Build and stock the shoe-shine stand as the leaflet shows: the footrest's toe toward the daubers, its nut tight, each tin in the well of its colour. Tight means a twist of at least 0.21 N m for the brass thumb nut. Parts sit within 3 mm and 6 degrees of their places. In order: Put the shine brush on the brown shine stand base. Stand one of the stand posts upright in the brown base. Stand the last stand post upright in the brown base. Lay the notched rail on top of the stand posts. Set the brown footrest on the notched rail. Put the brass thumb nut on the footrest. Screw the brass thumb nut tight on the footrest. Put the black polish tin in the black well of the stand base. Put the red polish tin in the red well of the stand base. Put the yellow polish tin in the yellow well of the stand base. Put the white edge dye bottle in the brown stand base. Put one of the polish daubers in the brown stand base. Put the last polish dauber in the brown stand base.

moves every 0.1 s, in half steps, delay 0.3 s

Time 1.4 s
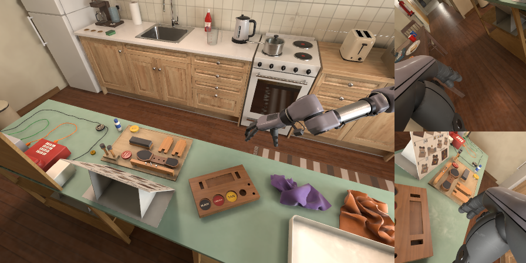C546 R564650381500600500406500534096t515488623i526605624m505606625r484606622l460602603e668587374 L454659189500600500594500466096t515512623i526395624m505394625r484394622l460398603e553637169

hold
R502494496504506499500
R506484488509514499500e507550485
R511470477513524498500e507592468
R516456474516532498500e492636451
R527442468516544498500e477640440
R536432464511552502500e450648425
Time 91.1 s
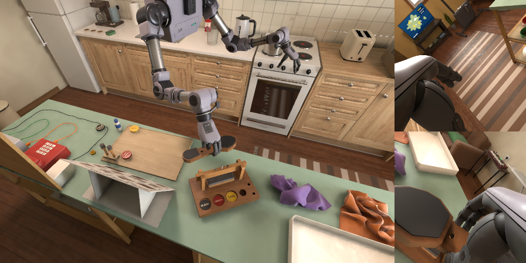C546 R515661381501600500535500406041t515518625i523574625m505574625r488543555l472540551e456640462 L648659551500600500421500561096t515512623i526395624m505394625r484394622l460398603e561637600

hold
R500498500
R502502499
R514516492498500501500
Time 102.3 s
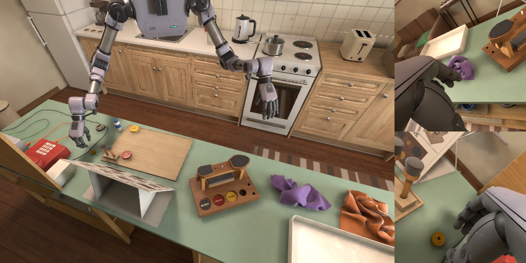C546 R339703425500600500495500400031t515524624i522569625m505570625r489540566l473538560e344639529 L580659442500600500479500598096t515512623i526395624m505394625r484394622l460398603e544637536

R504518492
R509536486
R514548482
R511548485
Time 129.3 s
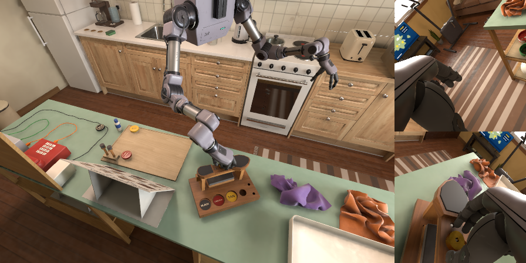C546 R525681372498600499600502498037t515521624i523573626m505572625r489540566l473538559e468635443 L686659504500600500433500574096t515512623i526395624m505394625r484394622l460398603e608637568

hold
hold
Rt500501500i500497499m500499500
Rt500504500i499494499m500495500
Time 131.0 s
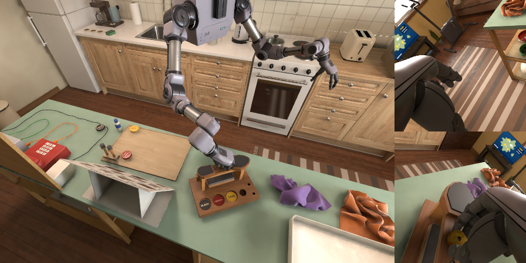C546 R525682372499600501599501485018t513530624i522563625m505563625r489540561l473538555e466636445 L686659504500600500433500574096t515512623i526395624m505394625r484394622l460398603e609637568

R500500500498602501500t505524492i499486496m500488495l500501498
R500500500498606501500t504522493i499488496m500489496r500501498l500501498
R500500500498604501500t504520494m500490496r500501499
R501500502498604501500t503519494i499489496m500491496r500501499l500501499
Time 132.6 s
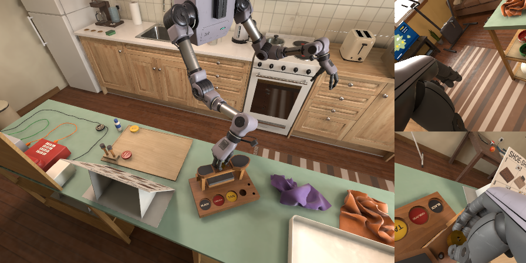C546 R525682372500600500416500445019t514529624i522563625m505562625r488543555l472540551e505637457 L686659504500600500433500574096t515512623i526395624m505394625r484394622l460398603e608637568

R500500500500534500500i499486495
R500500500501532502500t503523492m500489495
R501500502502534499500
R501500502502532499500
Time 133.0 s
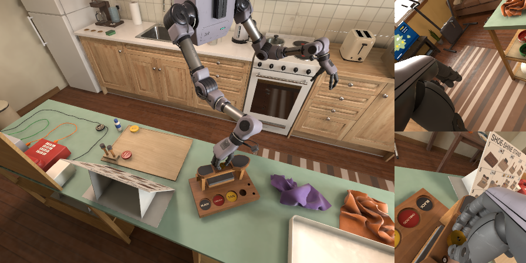C546 R525682372500600500407500464019t515529624i522563625m505562625r488543555l472540551e508633453 L686659504500600500433500574096t515512623i526395624m505394625r484394622l460398603e608637568

R500500500500520500500
hold
hold
hold
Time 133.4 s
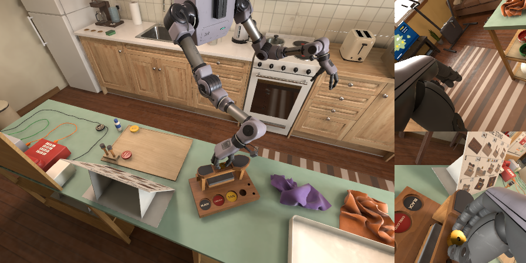C546 R525682372500600500401500487019t515529624i522563625m505562625r488543555l472540551e512626447 L686659504500600500433500574096t515512623i526395624m505394625r484394622l460398603e608637568

R500494500500454500500t502512497i499493498m500494498
R501488502502408499500t500501500i500499500m500499500
R498490504500386500500t499500500i500501500m500501500
R499490498500384500500t499500500
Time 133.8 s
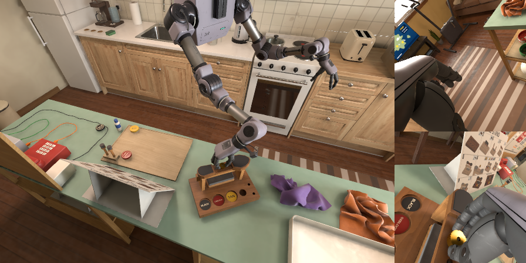C546 R525681372500600500401500485019t515529624i522563625m505562625r488543555l472540551e512626447 L686659504500600500433500574096t515512623i526395624m505394625r484394622l460398603e608637568

R499494498500386500500t499500499i500500499m500501499
R500498500499384498500t500499499i500501499m500501499
R500500500499382498500t500496500i500505500m500505500r500500501
R500500500499380498500t500494500i501508500m500508500r500498505l500499504
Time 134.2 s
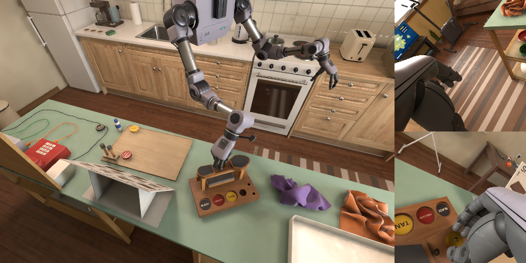C546 R525680372499600501450501413023t515527624i522565625m505564625r488543555l472540551e496644463 L686659504500600500433500574096t515512623i526395624m505394625r484394622l460398603e609637568

R500500500499384498500m500507500r500497506l501497505
R500498500500384497500i500503500r500498507l501498506
R500498500500382497500m500501500r500500505l500499505
R499498498502382496500i500499500r500500504
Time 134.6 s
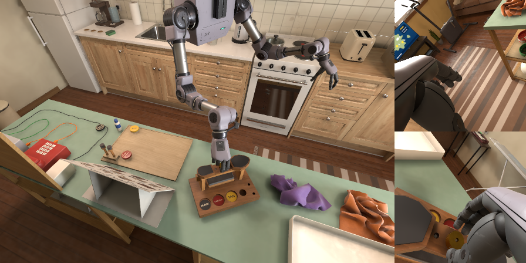C546 R525680372498600501530501405036t515522624i523573625m505571625r489541560l473539554e477647463 L686659504500600500433500574096t515512623i526395624m505394625r484394622l460398603e609637568

R499498498502386496500
R499498498502384496500
R499504498502382499500
R499510498502388499500
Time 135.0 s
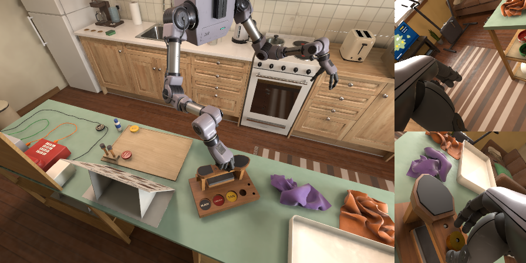C546 R525680373498600500591502458037t514521624i523573625m505573625r489540566l473538559e464640451 L686659504500600500433500574096t515512623i526395624m505394625r484394622l460398603e609637568

R502506499502428496500
R501502502503472498500
R498502501
hold
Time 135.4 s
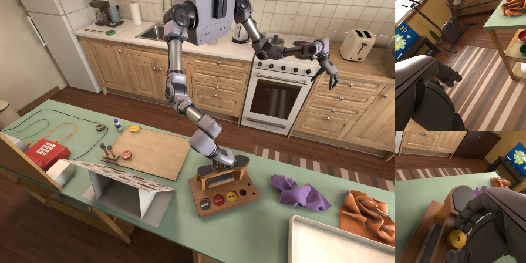C546 R525682372499600499597501524037t514521624i523572625m505573625r489540566l473538559e472632440 L686659504500600500433500574096t515512623i526395624m505394625r484394622l460398603e608637568

R500500500500500500500
R498500501
hold
Rt501501500i500499500m500499500
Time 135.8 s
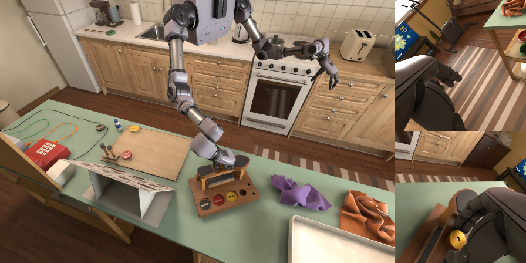C546 R525682372500600500596500529037t514521624i523573625m505573625r489540566l473538559e475629437 L686659504500600500433500574096t515512623i526395624m505394625r484394622l460398603e608637568

Rt501504500i500495500m500496500
Rt500508500i499492500m500492500
Rt500510500i499490500m500490500
Rt500504500i500498500m500498500
Rt502515495i500494497m500495497r500500498l500500499
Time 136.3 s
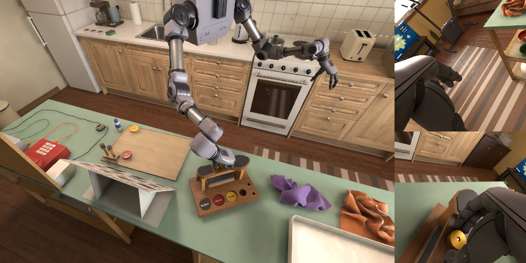C546 R525682372500600500596500529032t515523624i522569625m505570625r489540566l473538559e475629437 L686659504500600500433500574096t515512623i526395624m505394625r484394622l460398603e609637568

Rt503530488i499487495m500489494r500500497l500500497
Rt504536483i499482493m500484492r500500497
R503500500500506500500t505534484i499481493m500485493r500500497l500500498
R502500499500542500500t505535483i498478492m500482492r500500497l500500498
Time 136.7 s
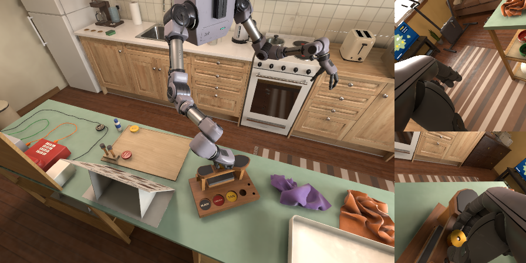C546 R525682372500600500596500529020t515530624i522565625m505564624r489540565l473538558e475629437 L686659504500600500433500574096t515512623i526395624m505394625r484394622l460398603e609637568

R500500500498578501500r500500497l500500498
R498500501498598501500t506535483r500501497l500500498
R503500500499602498500r500501497l500501498
R503500500499602498500i498480493m500483493l500501498
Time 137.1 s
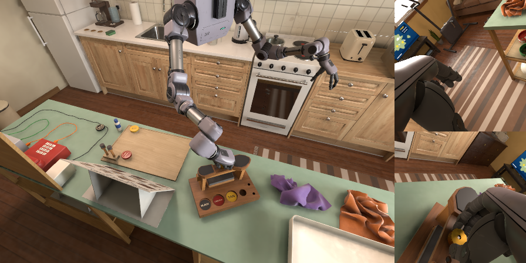C546 R525682372499600501599501510018t514531623i522565625m505564624r489540561l473538555e469634442 L686659504500600500433500574096t515512623i526395624m505394625r484394622l460398603e609637568

R503500500499604498500t507534484i498481493m500484493r500501498l500501498
R503500500497604500500t507533485m500485493
R503500500498606501500t507531486i499482493r500501499l500501499
R503500500498606501500t506530487i499483494m500486494r500501499
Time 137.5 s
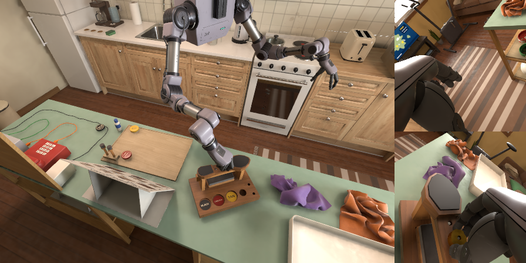C546 R525682372499600501586501450018t513531623i522564625m505563624r488541557l473538553e464641452 L686659504500600500433500574096t515512623i526395624m505394625r484394622l460398603e609637568

R502500499500604503500t506530488m500487494l500501499
R502500499500604503500t505529488
R502500499500604503500
R500500500500604503500i499484494m500488495
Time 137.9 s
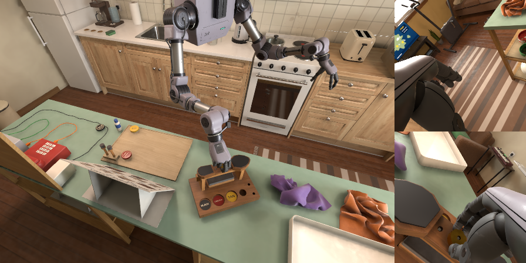C546 R525682372501600501521501402019t514531623i522564625m505563624r488542556l472540551e480648465 L686659504500600500433500574096t515512623i526395624m505394625r484394622l460398603e608637568

R500500500500604503500
R502500499500602503500
R502500499500598503500
R500498500501576502500
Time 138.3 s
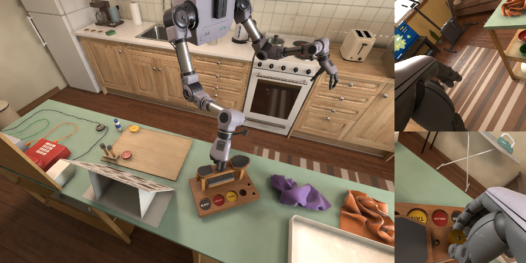C546 R525682372501600500450501413019t515530624i522564625m505563624r488543555l472540551e497643462 L686659504500600500433500574096t515512623i526395624m505394625r484394622l460398603e608637568

R500498503501554502500t505530487i499483494m500487494
R498500501501538502500
R500500500501534502500
R500498500501534502500
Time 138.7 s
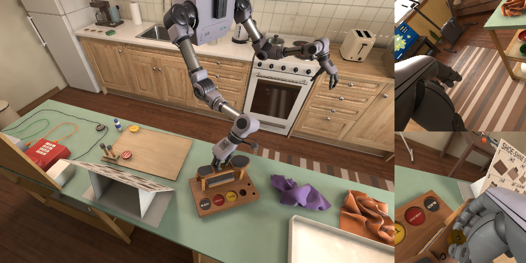C546 R525682372501600500411500454019t515531623i522564625m505563624r488543555l472540551e506635455 L686659504500600500433500574096t515512623i526395624m505394625r484394622l460398603e608637568

R500498500501532502500
R500498500500520500500
hold
hold
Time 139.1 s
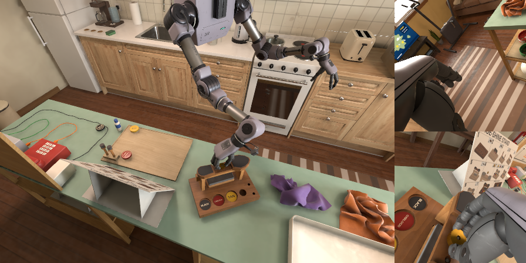C546 R525682372499600500402499482018t515531623i522564625m505563624r488543555l472540551e512627448 L686659504500600500433500574096t515512623i526395624m505394625r484394622l460398603e608637568

hold
R500492500502454499500t504524492i499486496m500490496
R500486500502408499500t501508498i500495499m500496499
R500490503500384500500t499500500i500500499m500501500
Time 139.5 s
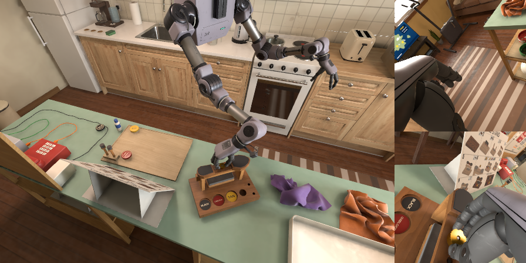C546 R525682372500600500401500487019t515531623i522564625m505563624r488543555l472540551e512626447 L686659504500600500433500574096t515512623i526395624m505394625r484394622l460398603e608637568

R500492500498386501500t499500500i500500499
R499494498500384500500t499500500i500501500m500501500
R500498500499382498500t500500499m500501500
R500500500499384498500t500497499i500503500m500503500
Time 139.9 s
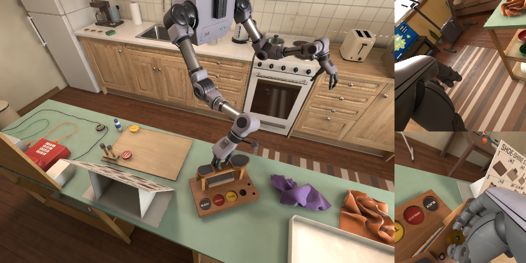C546 R525680373500600501420501440021t515529624i522566625m505563625r488543555l472540551e504638457 L686659505500600500433500574096t515512623i526395624m505394625r484394622l460398603e609637568

R500500500499384498500t500491500i501506500m500507500r500499503l500499502
R500500500500384497500t500493500m500507500r500499505l501498505
R500500500500382497500t500496501m500504501r500499506l501498506
R500498500500384497500r500499506l500499505
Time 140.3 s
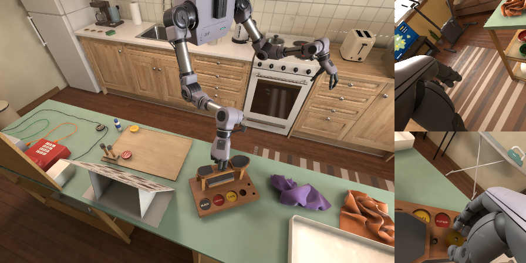C546 R525680372499600501490501401023t515528623i522567625m505565625r488543555l472540551e486647465 L686659504500600500433500574096t515512623i526395624m505394625r484394622l460398603e609637568

R500498500500382497500r500499505l500500504
R499498498503382498500
R499500498503382498500
R500504497502384496500m500501500r500500501
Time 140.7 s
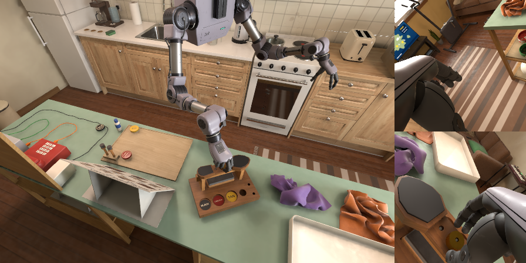C546 R525680373498600500573501432036t515521624i523573625m505572625r489541563l473538557e465643455 L686659504500600500433500574096t515512623i526395624m505394625r484394622l460398603e609637568

R500510500502390496500
R503506500502430496500
R502502503502470499500
hold
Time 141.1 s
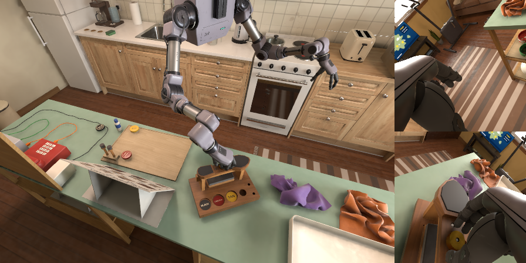C546 R525681372499600499600501508036t515521624i523573625m505572626r489540566l473538559e472632440 L686659504500600500433500574096t515512623i526395624m505394625r484394622l460398603e608637568

R500500500
hold
Rt500502500i500499500m500498500
Rt500505500i500496500m500494500
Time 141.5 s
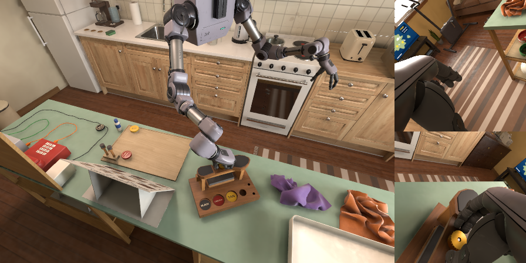C546 R525682373500600500596500530037t515521624i523573625m505573625r489540566l473538559e475629437 L686659504500600500433500574096t515512623i526395624m505394625r484394622l460398603e608637568

Rt500508500i499492500m500491500
Rt500504500i499490500m500495500
Rt500499500i500496500m500494500
Ri500496500
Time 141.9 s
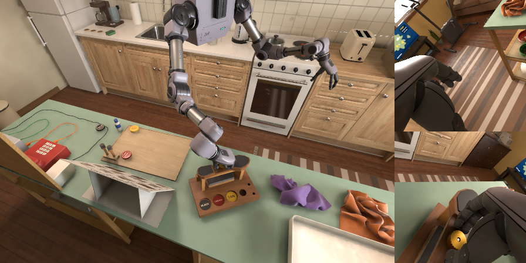C546 R525682372500600500596500529030t515525624i523570625m505569626r489540566l473538559e475629437 L686659504500600500433500574096t515512623i526395624m505394625r484394622l460398603e609637568

Rt501513497i500496499m500495498r500500499l500500499
Rt502524493i499491497m500492496r500500497l500500497
R500500500500506500500t503528491i499489496m500490495
R500500500500540500500t503528489i499487495m500488494r500500497l500500498
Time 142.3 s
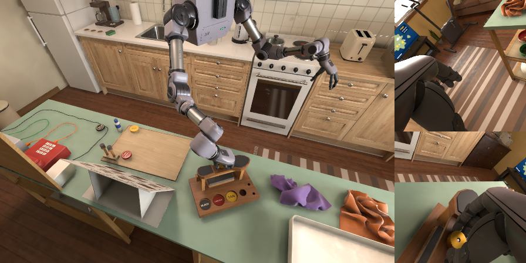C546 R525682372500600500596500529022t515526624i522563625m505563626r489540566l473538559e475629437 L686659504500600500433500574096t515512623i526395624m505394625r484394622l460398603e609637568

R500500500500578500500t503527490r500500497l500500498
R498502501500598500500m500487494l500500498
R502500499499604498500t504529488i499486495m500485493r500500497l500500498
R503500500499604498500t505532486i499485494m500484492l500501498
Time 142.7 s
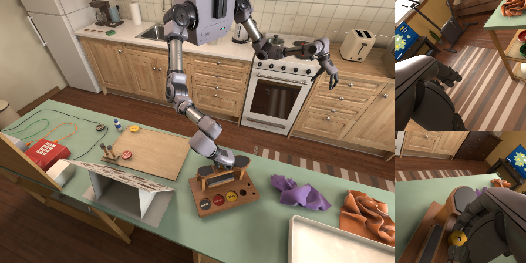C546 R525682372499600500600501503019t514530624i522562625m505563625r489541562l473538556e469634442 L686659504500600500433500574096t515512623i526395624m505394625r484394622l460398603e609637568

R501500502497604500500r500501497l500501498
R500500500498602501500t505531487l500501498
R502500499498604501500t504530488m500484493r500501498l500501498
R502500499498604501500
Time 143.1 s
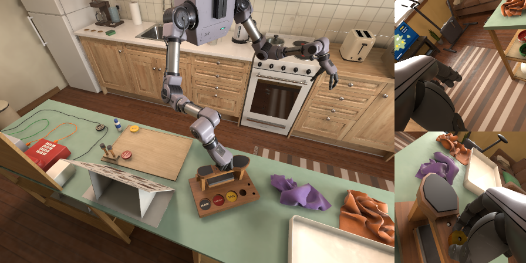C546 R525682372500600501581501442018t514530624i522562625m505563625r488541559l473539553e464641453 L686659504500600500433500574096t515512623i526395624m505394625r484394622l460398603e609637568

R500500500500604503500t504528489i499487495m500485493r500501499l500501499
R500500500500602503500t504527490m500486494
R501500502500604503500t504526490
R501500502500606503500i499488496
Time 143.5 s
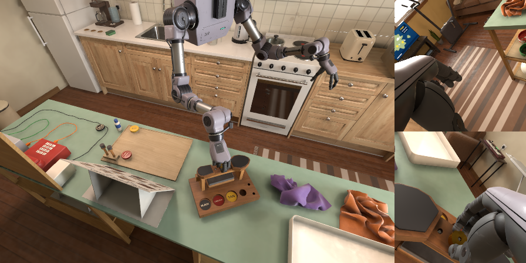C546 R525682372501600501513501401018t514530624i522562625m505564625r488542556l472540551e480648465 L686659504500600500433500574096t515512623i526395624m505394625r484394622l460398603e608637568

R500500500500604503500
R502500499500602503500
R501500502502600503500
R501498502502578503500
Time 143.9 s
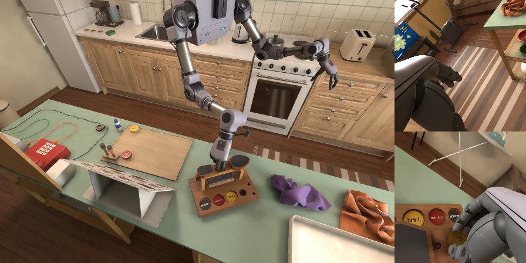C546 R525682372501600500450501413019t514530624i522562625m505564625r488543556l472540551e493645464 L686659504500600500433500574096t515512623i526395624m505394625r484394622l460398603e608637568

R500498503501552502500
R500500503501538502500t503523492i499489496m500487494
R500500500501534502500t503517494i499491497m500490495
R500500500501534502500
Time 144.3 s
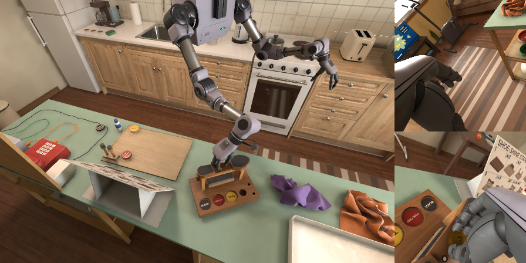C546 R525682372500600500409500458018t515530624i522563625m505564625r488543556l472540551e506635455 L686659504500600500433500574096t515512623i526395624m505394625r484394622l460398603e608637568

R501500502500532500500t503518494
R501498502502520499500t503522492i499489496m500488495
Rt503524492i499488496m500487495
Rt503524491
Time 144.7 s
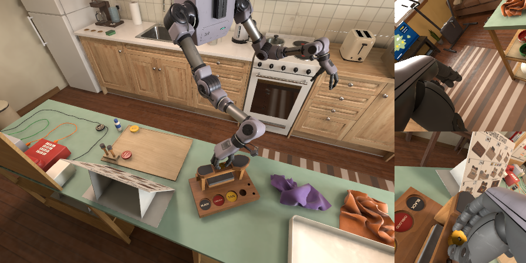C546 R525682372499600500402499482019t515530624i522563625m505564625r488543556l472540551e511628449 L686659504500600500433500574096t515512623i526395624m505394625r484394622l460398603e608637568

Rt503525491
R500498500500492500500t502519494i499491497m500490496
R500492500500454500500t501506498i500497499m500497498
R500488500500412500500t500499500i500501500m500501500
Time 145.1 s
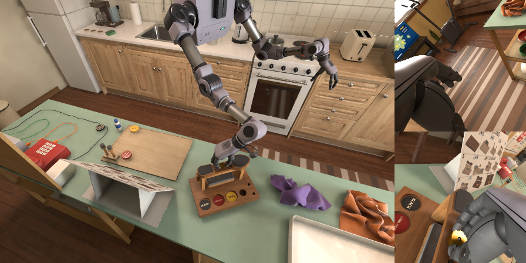C546 R525682372500600500401500488019t515530624i522562625m505564625r488543556l472540551e513625447 L686659504500600500433500574096t515512623i526395624m505394625r484394622l460398603e609637568

R498488501500388500500
R500492500500384500500t499500500m500501500
R500498500499382498500t499500500i500500499m500501500
R500502503499384498500t500497500i500502500m500503500
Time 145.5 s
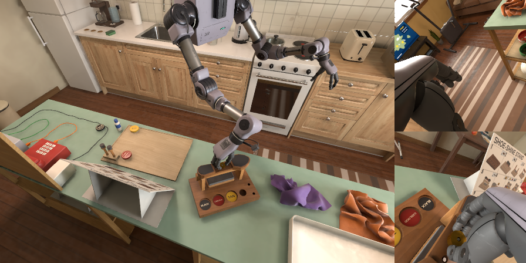C546 R525680372500600501419500441023t516528624i522565625m505565625r488543556l472540551e504638457 L686659504500600500433500574096t515512623i526395624m505394625r484394622l460398603e609637568

R498500501499384498500t500494500i501508500m500507500r500499503l500499502
R500498500499384498500t500494500i501508501r500499505l500499504
R499498498499380498500i500505500r500499505l500499504
R499500498500382497500i500501500r500499505l500499505
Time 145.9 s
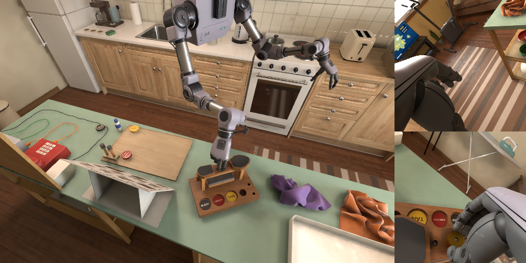C546 R525680372499600501488501401028t515525624i522568625m505569625r488542557l472540551e487647465 L686659504500600500433500574096t515512623i526395624m505394625r484394622l460398603e609637568

R500500500500384497500r500499505l500499504
R500498500500386497500l500499504
R499498498503384498500
R498498497503384498500
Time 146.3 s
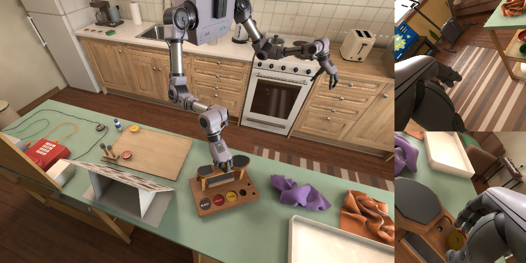C546 R525680372499600500559501419036t515522624i523572625m505572625r489541563l473538557e472646461 L686659504500600500433500574096t515512623i526395624m505394625r484394622l460398603e609637568

R500504497503384498500
R500510500502394496500
R503508500502430496500
R500502500502472499500
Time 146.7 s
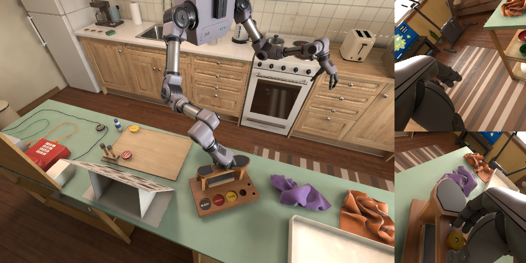C546 R525681372498600500600502499036t515521624i523572625m505572625r489540566l473538560e468634443 L686659504500600500433500574096t515512623i526395624m505394625r484394622l460398603e608637568

hold
hold
Rm500498500
Rt500504500i500496500m500495500
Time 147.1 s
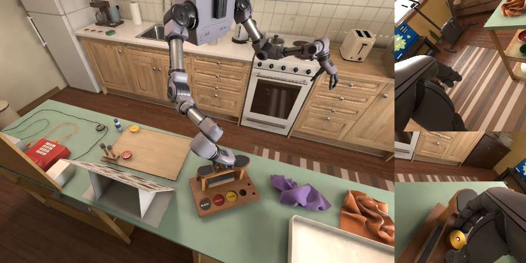C546 R525682372500600500596500529036t515521624i523572625m505572625r489540566l473538560e475629437 L686659504500600500433500574096t515512623i526395624m505394625r484394622l460398603e608637568

Rt500507500i499493500m500492500
Rt500510500i499490500m500495500
Ri500496500m500495500
Rt500497500i500496500m500495500
Rt501512496i500494498m500494497r500500499l500500499
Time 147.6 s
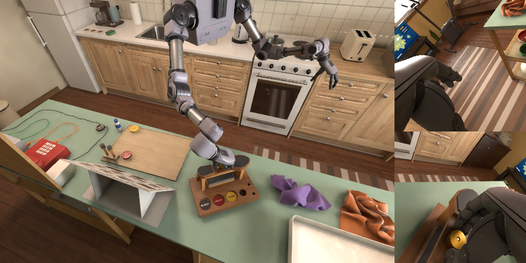C546 R525682372500600500596500529026t515526624i522567625m505566625r489540566l473538560e475629437 L686659504500600500433500574096t515512623i526395624m505394625r484394622l460398603e609637568

Rt503529489i499487495m500488494r500500497l500500497
R500500500500506500500t504532487i499487495m500488494
R500500500500540500500t503527490i499488496m500489495r500500497l500500498
R500500500500578500500t503527490m500487495r500500497l500500498
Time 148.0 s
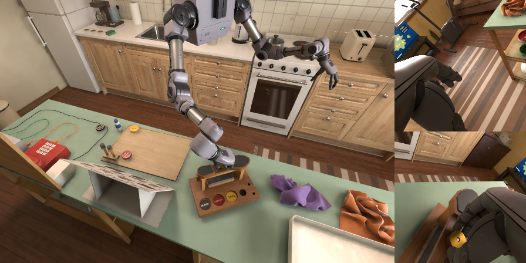C546 R525682372499600500596500529020t515529624i522563625m505563625r489540564l473538558e475629437 L686659504500600500433500574096t515512623i526395624m505394625r484394622l460398603e609637568

R498500501500600500500t503529489i499486496m500486494l500500498
R501500502497602500500t504532487i499484495m500484493r500500497l500500498
R503500500497602500500t505535484i499482493m500482491l500500498
R503500500497604500500r500501497l500501498
